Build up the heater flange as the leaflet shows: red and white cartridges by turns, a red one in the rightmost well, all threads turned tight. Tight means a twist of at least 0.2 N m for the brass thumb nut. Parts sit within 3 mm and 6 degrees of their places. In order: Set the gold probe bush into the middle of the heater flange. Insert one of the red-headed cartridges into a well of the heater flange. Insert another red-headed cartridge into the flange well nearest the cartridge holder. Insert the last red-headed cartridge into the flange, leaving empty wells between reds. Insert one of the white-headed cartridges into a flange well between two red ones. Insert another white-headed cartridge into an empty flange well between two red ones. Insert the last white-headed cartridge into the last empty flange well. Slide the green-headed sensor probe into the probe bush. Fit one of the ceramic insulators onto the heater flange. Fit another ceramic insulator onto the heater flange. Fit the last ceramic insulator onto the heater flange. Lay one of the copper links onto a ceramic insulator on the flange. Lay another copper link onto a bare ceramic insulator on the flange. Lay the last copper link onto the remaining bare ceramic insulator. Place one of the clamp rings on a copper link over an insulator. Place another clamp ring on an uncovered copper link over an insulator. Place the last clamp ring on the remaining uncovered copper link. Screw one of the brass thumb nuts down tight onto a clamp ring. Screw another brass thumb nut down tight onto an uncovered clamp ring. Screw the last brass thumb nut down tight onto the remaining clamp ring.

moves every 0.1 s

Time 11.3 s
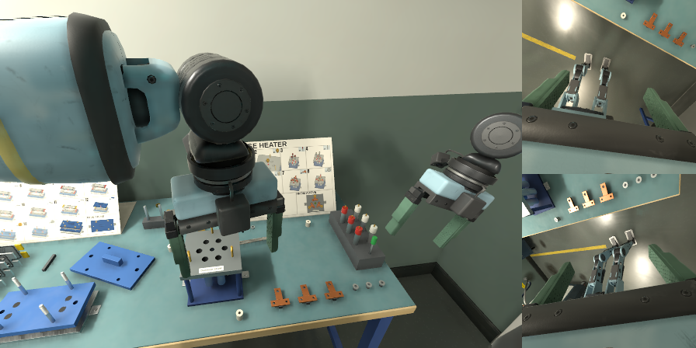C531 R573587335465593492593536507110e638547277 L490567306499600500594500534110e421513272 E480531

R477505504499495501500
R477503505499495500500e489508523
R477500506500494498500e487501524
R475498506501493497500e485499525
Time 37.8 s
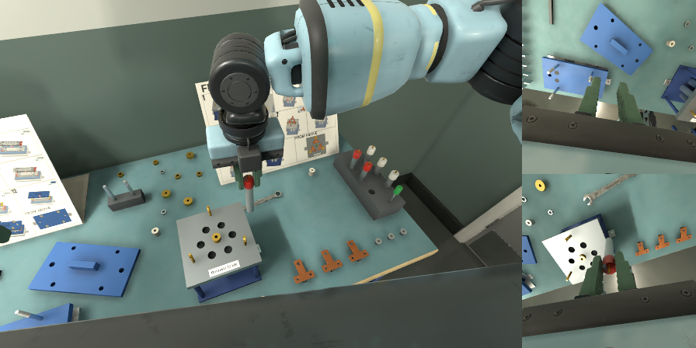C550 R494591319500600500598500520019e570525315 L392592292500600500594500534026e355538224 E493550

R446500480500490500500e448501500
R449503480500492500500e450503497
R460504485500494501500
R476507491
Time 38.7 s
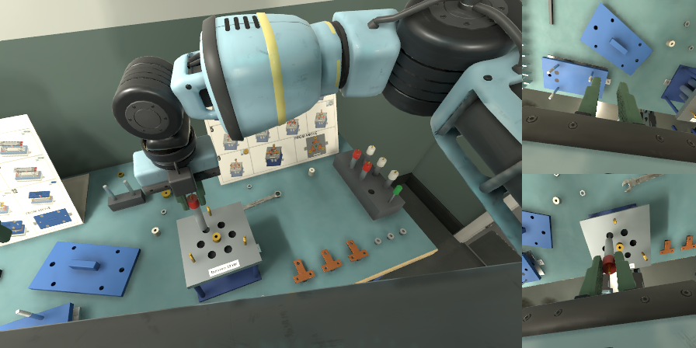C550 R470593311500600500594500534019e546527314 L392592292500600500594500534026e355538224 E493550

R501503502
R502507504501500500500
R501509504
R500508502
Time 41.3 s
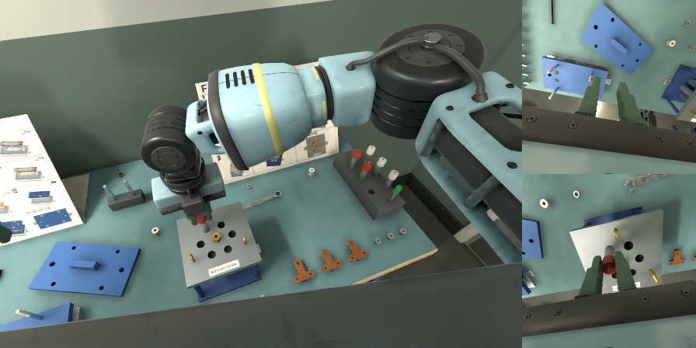C550 R470610312500600500594501534019e544537315 L392592292500600500594500534026e355538224 E493550

R501533500
R500531500
R500528500
R500524500
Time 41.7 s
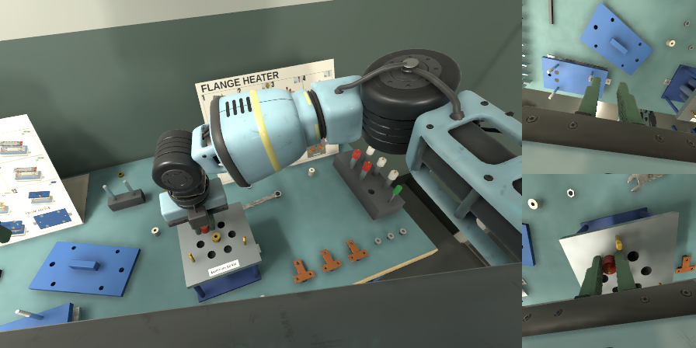C550 R470621312499600500594501534019e543543315 L392592292500600500594500534026e355538224 E493550

R500517500
hold
hold
hold
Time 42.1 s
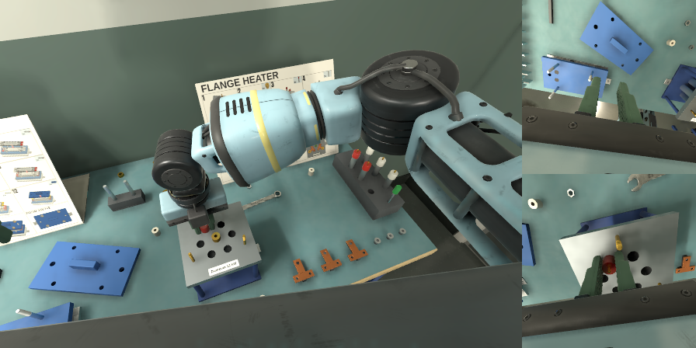C550 R470621312499600500594501534019e543543315 L392592292500600500594500534026e355539225 E493550

R500509500
R500503500
R500500500e499496500
R500499500
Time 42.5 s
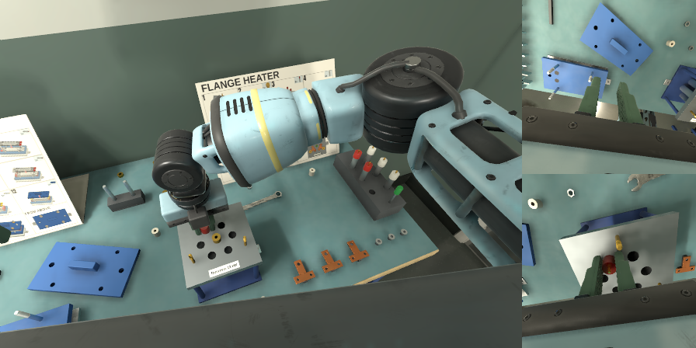C550 R470620311499600500594501534019e543542314 L392592291500600500594500534026e355538224 E493550

hold
hold
hold
hold
R500499500500500500515
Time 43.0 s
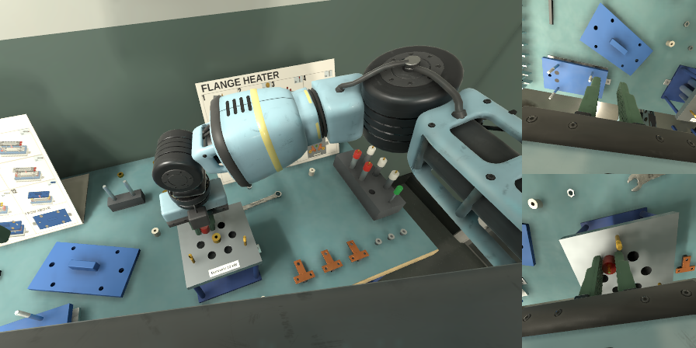C550 R470620311499600500594501534019e543542314 L392591292500600501594500534026e355538224 E493550

hold
hold
hold
R501492500
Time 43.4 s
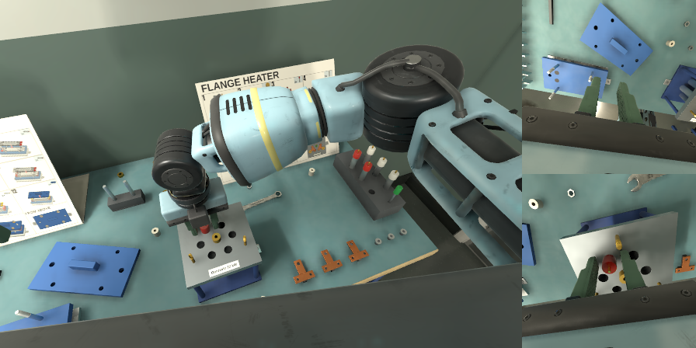C550 R470620312499600500594501534034e543542314 L392592292500600500594500534026e355538224 E493550

R501476500500499500500
R510468505500497500500
R526471513500495499500
R541482520500493499500e540486504
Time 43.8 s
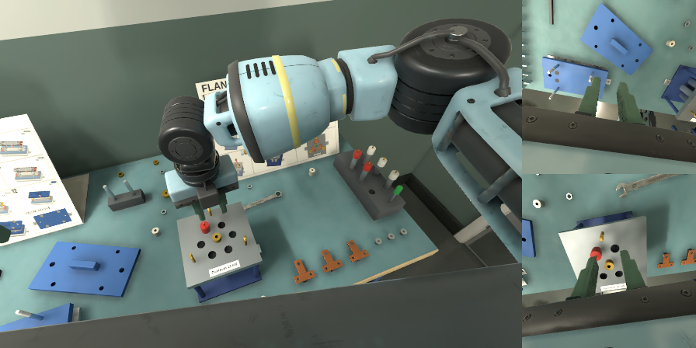C550 R478607316500600500592500539034e550535316 L392592292500600501594500534026e355538224 E493550

R551493524500491500500e549492503
R556501527499489500500e553498501
R557505527499488499500e552502498
R556504527500487499500e550502494
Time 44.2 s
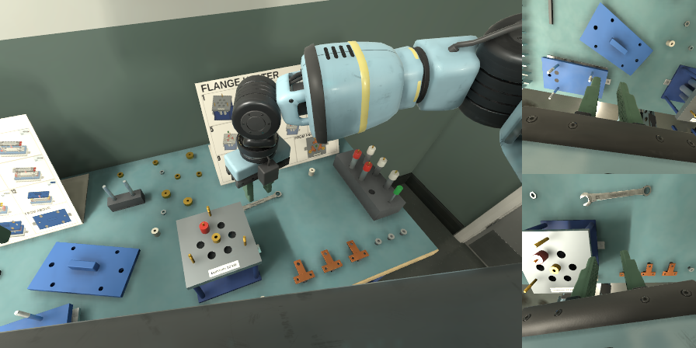C550 R499607325499600500585501552034e573534316 L392592292500600500594500534026e355538224 E493550

R557504528500486500500e548502491
R556505527500486500500
R557506527500485499500
R557505527500485499500
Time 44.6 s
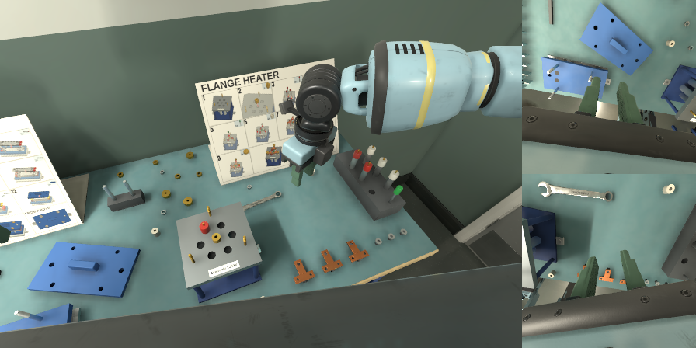C550 R527609339499600500570500571034e593535311 L392592292500600500594500534026e355539224 E493550

R557505527500485499500e534503484
R557504528500486499500e530502484
R556504528500487499500e526503485
R556506527499488499500e522506487
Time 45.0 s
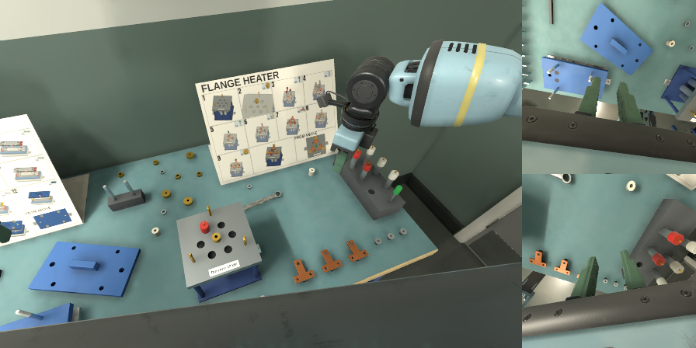C550 R552612352500600500554500584034e607537304 L392592292500600500594500534026e355538224 E493550

R556505527500489500500e519505488
R550507524500491500500
R541509520500493499500
R527508513500496499500
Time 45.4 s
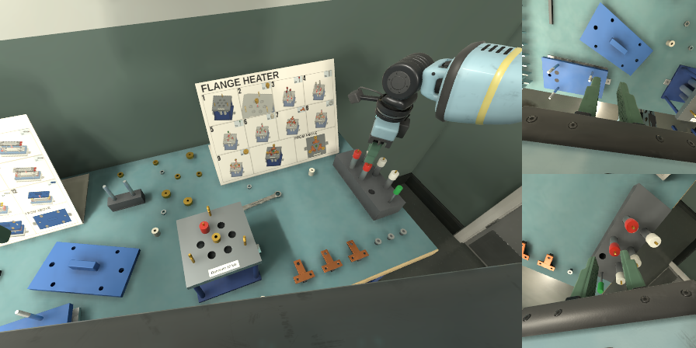C550 R572615361500600499543501590034e613540300 L392592292500600500594500534026e355538224 E493550

R511503506501498500500
hold
hold
hold
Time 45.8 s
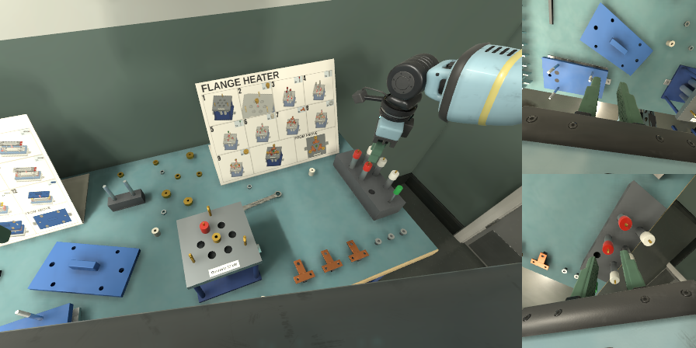C550 R574615362500600500542500591034e614541300 L392592292500600500594500534026e355538224 E493550

R499516499
R498531499
R499531499
R499521500e495506503
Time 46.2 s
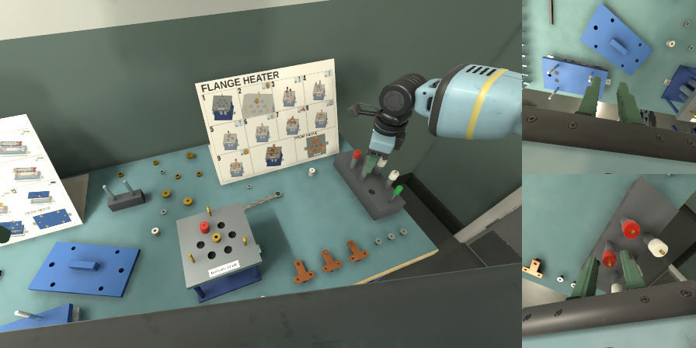C550 R573626361500600500543500590034e613545301 L392592292500600500594500534026e355538224 E493550

R500511500
R500503500
hold
hold
R500500500500500500466
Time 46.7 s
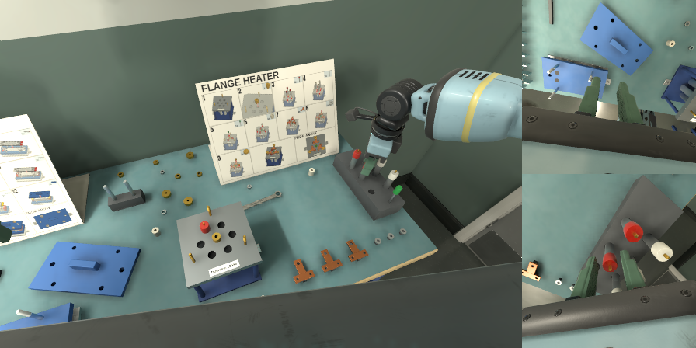C550 R573628362500600500543500590034e612546301 L392592292500600500594500534026e355538224 E493550

hold
hold
hold
R500498500
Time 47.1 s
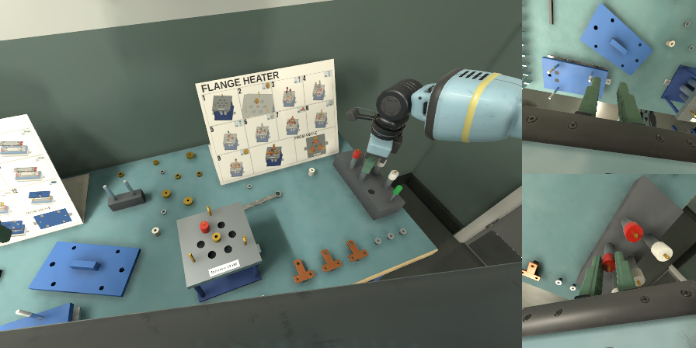C550 R573628362500600500543500590019e612546301 L392592292500600500594500534026e355538224 E493550

R500485500
R500469500
R500454500
R497446498
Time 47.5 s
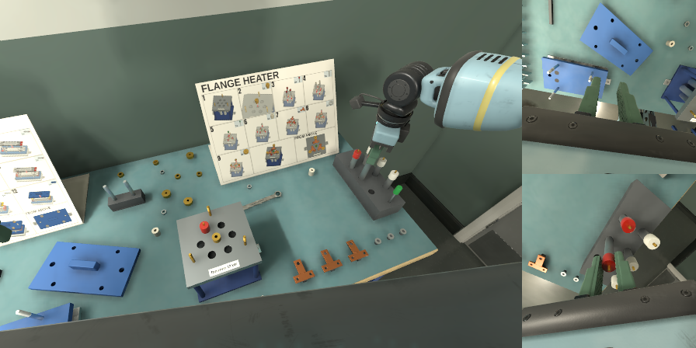C550 R573619362500600500542500591019e614541300 L392592292500600500594500534026e355538224 E493550

R487449493e502476497
R475458486e498478500
R462472478e494485503
R453485472e490490506
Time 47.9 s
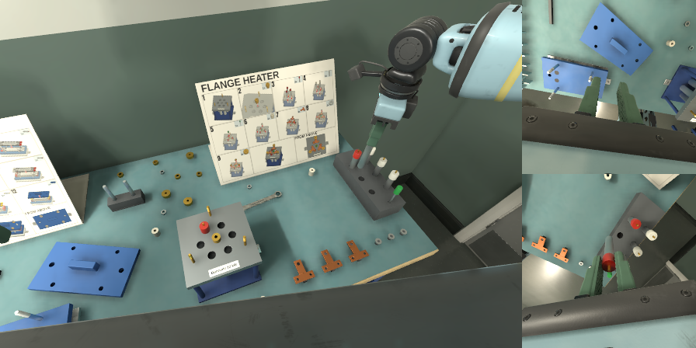C550 R565598357500600500542500591019e614532299 L392592292500600500594500534026e355538224 E493550

R449493470e484492510
R448497470e481494512
R448498470e477495514
R447499469e473495515
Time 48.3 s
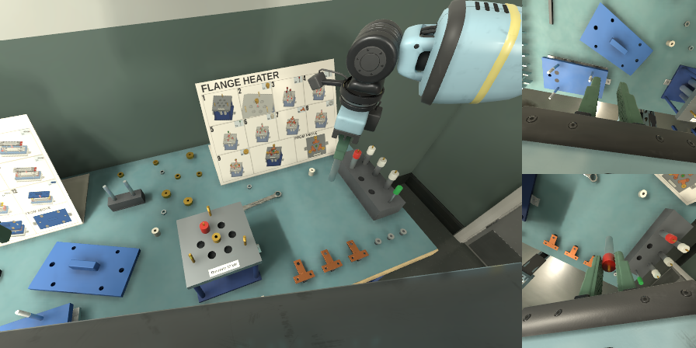C550 R540595342500600500542500591019e606529304 L392592292500600500594500534026e355538224 E493550

R448499469e469494515
R448499469e465494515
R448499469499501500500e462495515
R448498469e458496514
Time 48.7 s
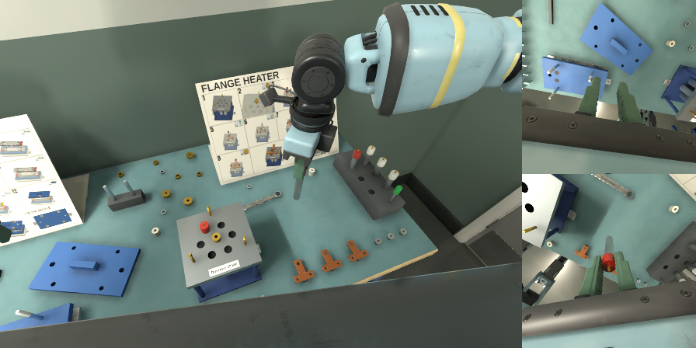C550 R520595330500600500543500591019e590527311 L392592292500600500594500534026e355539224 E493550

R447498469e456496511
R448498470e454497509
R450500470e453497506
R455502473e456499504
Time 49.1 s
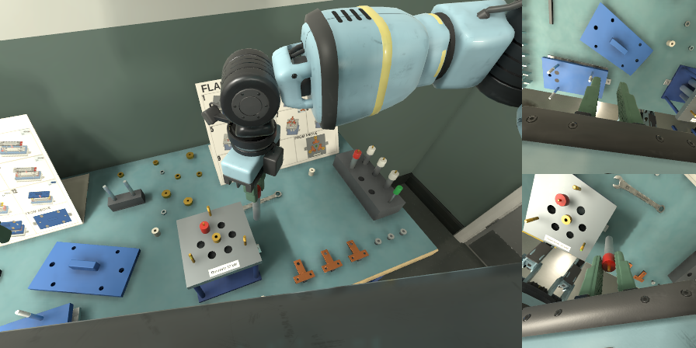C550 R495594315501600499543501590019e570525315 L392592292500600500594500534026e355538224 E493550

R466502480e467499501
R479505487
R490503495500500501500
R498501499
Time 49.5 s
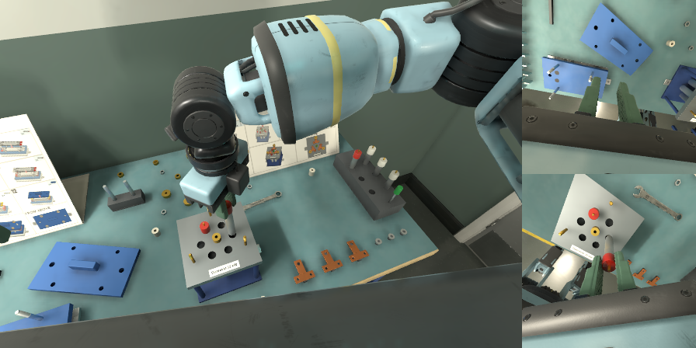C550 R485595309501600499543501590019e559526315 L392592292500600500594500534026e355538224 E493550

hold
hold
R500500499
R501502499
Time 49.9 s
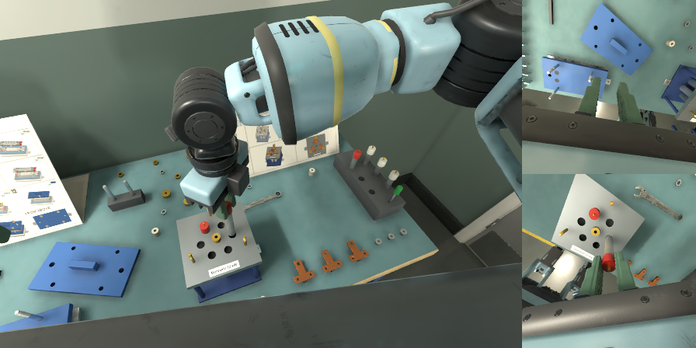C550 R485596308500600499543501590019e559526315 L392592292500600500594500534026e355538224 E493550

R501503500499500500500
R501503500
R500503500
R500504500
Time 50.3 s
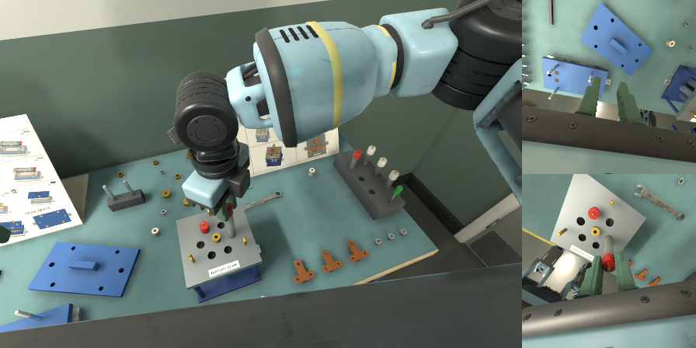C550 R485597308500600498543502590019e559527315 L392592292500600500594500534026e355538224 E493550

R500505500
R500505500
hold
hold
R500509500
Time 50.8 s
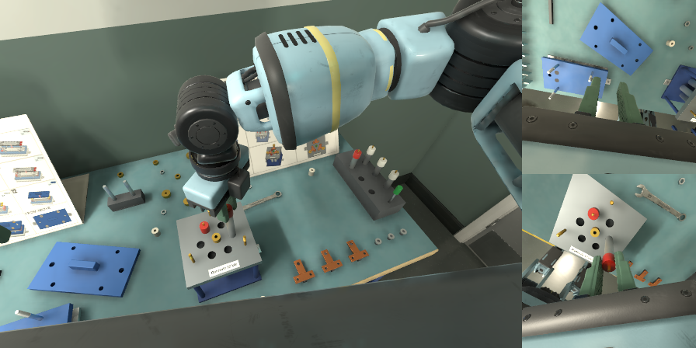C550 R485598309500600498543502590019e559527315 L392592292500600500594500534026e355538224 E493550

R500517500
R501527499
R501532499
R501535499e496517502
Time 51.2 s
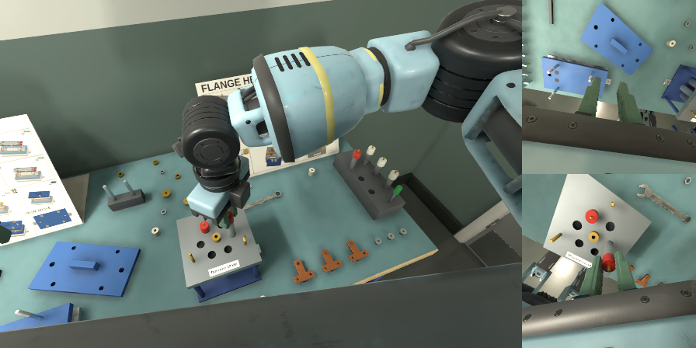C550 R484605309500600499543501590019e558531316 L392592292500600500594500534026e355538224 E493550

R501536499e495517501
R501535499e496519501
R501534499e496519502
R501532499e497518502
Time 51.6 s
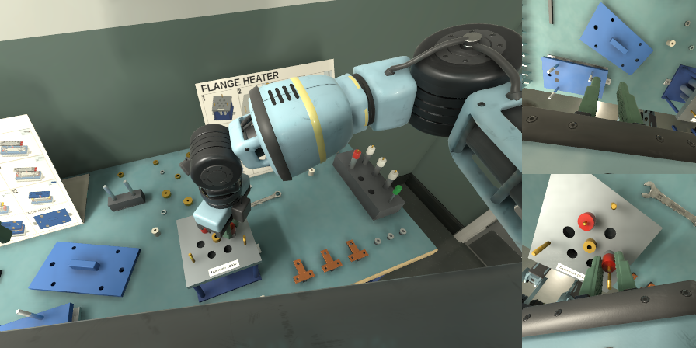C550 R484617309500600499543501590019e557537317 L392592292500600500594500534026e355538224 E493550

R501527499e497515501
R501518499
hold
hold
hold
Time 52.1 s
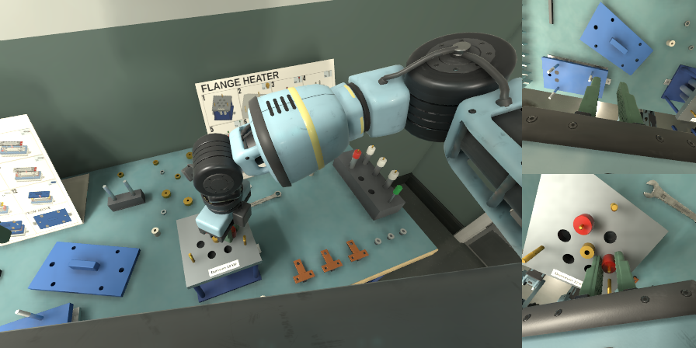C550 R484620309500600499543501590019e556539317 L392592292500600500594500534026e355538224 E493550

R501506499499500500510
R500501500499500500506
R500499500
R500498502
